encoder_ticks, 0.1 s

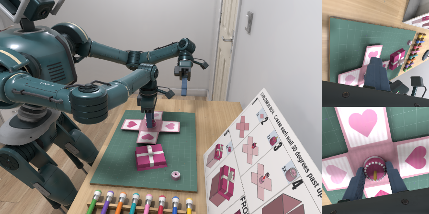R joints 86 18 -93 92 -94 86 -105, 450 -18 40, 1 1 -100, 1 -100 -1, 39. L joints 64 21 -39 67 86 -92 34, 577 79 124, -1 -67 -75, 0 -75 67, 0. Torso joints 354. Base. Camera 589 -783 541, -11 86 -49, 99 12 -2
3031,2248,990,3099,979,3021,848,39,2776,2288,1599,2815,3024,1005,2437,0,354,0,0,2048

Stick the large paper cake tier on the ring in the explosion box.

3029,2248,988,3098,976,3019,848,36,2776,2288,1599,2815,3024,1005,2437,0,354,0,0,2048
